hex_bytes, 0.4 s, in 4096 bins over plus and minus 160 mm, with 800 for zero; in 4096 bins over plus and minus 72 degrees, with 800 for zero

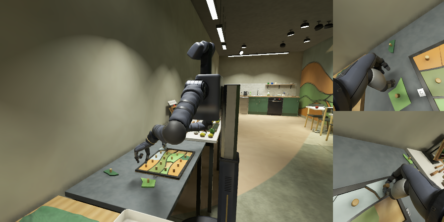R -23 507 1480, -13 99 6, -41 -11 90, 3, tips 15 33 125, 16 57 126, 6 44 65, -10 41 57, -22 41 52. L -146 439 1013, 0 100 0, 98 0 -19, 18, tips 14 -24 124, 15 -70 126, 7 -43 74, -10 -40 66, -21 -39 59. Base. Camera 1354, 0 14 99, 100 0 0

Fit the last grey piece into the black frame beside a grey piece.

7DF7F489687779F80FFFF800800800800800800800800800800800800800800800800800800800800800D09800800800800800800800800800800800800800800800800800800
